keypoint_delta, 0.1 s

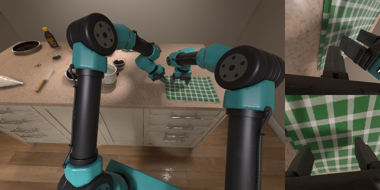R 248 542 601, 4 100 1, 100 -4 -4, 80. L 141 525 608, 70 71 -4, 71 -70 -4, 0. Camera 1500, 0 74 67, 100 0 0

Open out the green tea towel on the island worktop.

R500506500499501502499501499 L518518498500499501500499501
